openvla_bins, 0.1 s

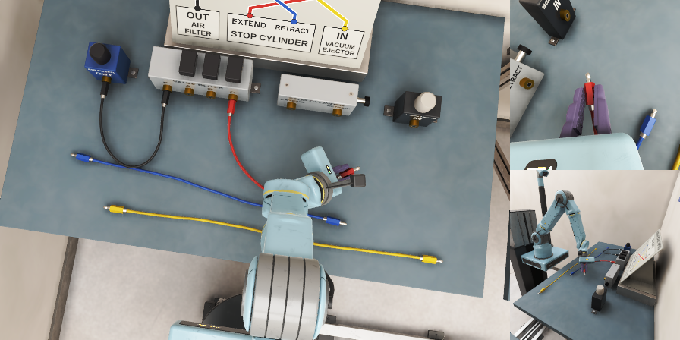R 196 14 1042, 72 -23 66, 40 91 -13, 14. Camera 1105, 0 -14 -99

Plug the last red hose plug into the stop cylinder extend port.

121 123 127 127 125 113 1
